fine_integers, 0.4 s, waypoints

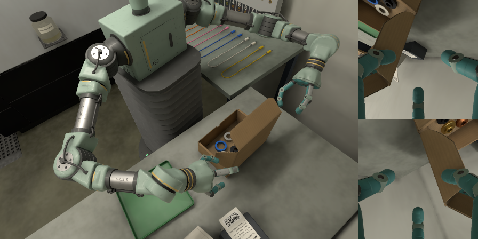R 569 -171 200, 23 75 -62, -37 66 66, 71, tips 0 -44 147, 38 22 147, -38 21 147. L 592 200 199, 14 -77 -63, 43 62 -66, 70, tips 0 43 146, 37 -21 146, -37 -21 147. Base. Camera 719 -405 869, -49 34 -80, 68 72 -12
56894,-17136,19982,-3522,25170,11123,7129,0,-4357,14658,3792,2193,14697,-3794,2140,14680,59161,19952,19944,4968,25309,-11508,7004,0,4333,14643,3732,-2123,14645,-3705,-2141,14695,0,0,0

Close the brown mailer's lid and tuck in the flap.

55433,-14752,19690,-2820,25450,11338,7186,0,-4338,14657,3758,2179,14689,-3782,2119,14696,57353,17528,19733,4352,25469,-11780,7058,0,4359,14647,3770,-2132,14650,-3742,-2151,14699,5,2,-1
